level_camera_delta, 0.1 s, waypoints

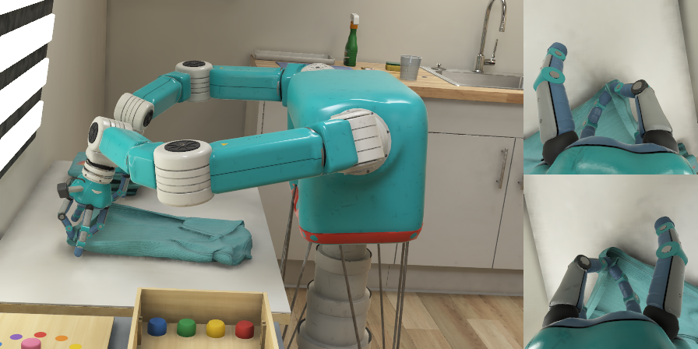R -314 557 1638, -29 96 -1, 87 26 -42, 0, tips 0 -7 120, 76 0 122, 0 5 118, -83 0 119. L -322 560 1406, -28 96 -3, -92 -28 -28, 0, tips 0 8 120, 75 0 122, 0 -6 118, -83 0 119. Base. Camera 1343, 2 28 96, 100 -8 0

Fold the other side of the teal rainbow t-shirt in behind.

R484514502502492503500t500522482i500500500m500472474r499500499 L485515501498503502499t500478483i501500500m500527476r498500499 B500500500
